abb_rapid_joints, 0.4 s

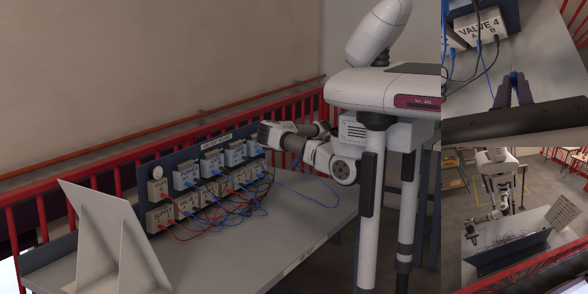R joints 10 95 101 91 125 87 -103, 705 -454 111, 64 -2 -77, -3 -100 0, 12. Torso joints 660. Base. Camera -361 1349 824, 61 -74 -29, -78 -62 -4
MoveAbsJ [9.6,95.2,100.7,91.3,124.5,86.8,-103.3], vmax, fine, tool0;
g_MoveTo 12.4;
Set_torso [660.3];
Set_base [0.0,0.0,0.0];

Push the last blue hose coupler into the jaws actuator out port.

MoveAbsJ [-4.9,100.3,96.0,108.9,120.8,90.9,-105.0], vmax, fine, tool0;
g_MoveTo 0.3;
Set_base [0.2,0.0,0.0];
